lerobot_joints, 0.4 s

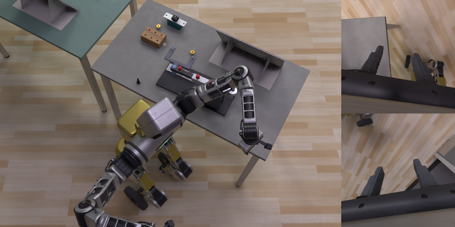R joints 157 52 -128 82 -56 115 -66, 381 -360 429, 0 0 -100, 100 0 0, 59. L joints 136 50 -114 106 -72 96 45, 423 258 304, 14 16 -98, -8 -98 -17, 58. Torso joints 360. Base. Camera 537 -408 1826, -30 32 -90, 74 67 -1
{"right_j1.pos": 157.3, "right_j2.pos": 52.3, "right_j3.pos": -127.8, "right_j4.pos": 81.8, "right_j5.pos": -55.9, "right_j6.pos": 114.5, "right_j7.pos": -66.2, "right_grip.pos": 54, "left_j1.pos": 136.0, "left_j2.pos": 49.7, "left_j3.pos": -114.2, "left_j4.pos": 106.2, "left_j5.pos": -72.0, "left_j6.pos": 96.3, "left_j7.pos": 44.9, "left_grip.pos": 53, "t1.pos": 359.5, "forward.pos": 0.0, "left.pos": 0.0, "turn_left.pos": 0.0}

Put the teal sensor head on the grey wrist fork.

{"right_j1.pos": 157.2, "right_j2.pos": 52.2, "right_j3.pos": -127.8, "right_j4.pos": 81.8, "right_j5.pos": -55.9, "right_j6.pos": 114.4, "right_j7.pos": -66.2, "right_grip.pos": 54, "left_j1.pos": 136.0, "left_j2.pos": 49.9, "left_j3.pos": -114.2, "left_j4.pos": 106.4, "left_j5.pos": -72.1, "left_j6.pos": 96.2, "left_j7.pos": 44.9, "left_grip.pos": 53, "t1.pos": 359.5, "forward.pos": -94.5, "left.pos": -5.1, "turn_left.pos": 6.4}
